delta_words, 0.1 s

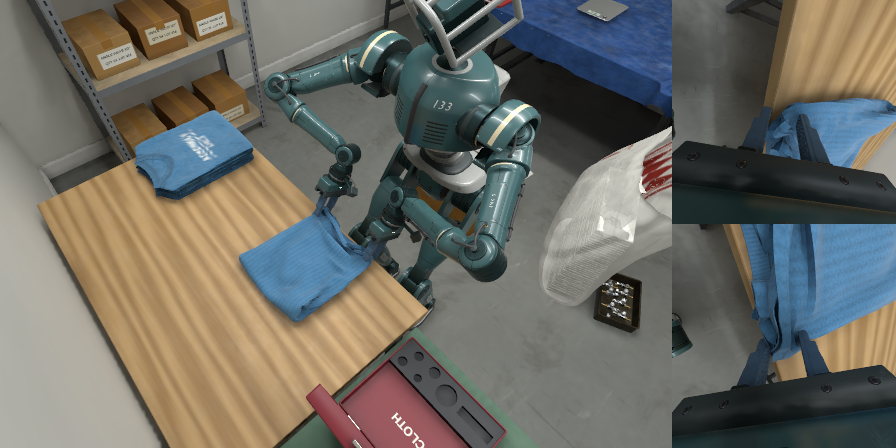R -42 1051 848, -38 86 -33, -66 -50 -56, 37. L 104 1051 682, -39 86 -33, -65 -51 -57, 34. Base. Camera 1871, 0 80 60, 100 0 0

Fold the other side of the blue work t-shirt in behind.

R right 3 down 7 away 2 tipaway 0 close 3 L right 2 down 8 away 3 B500500500
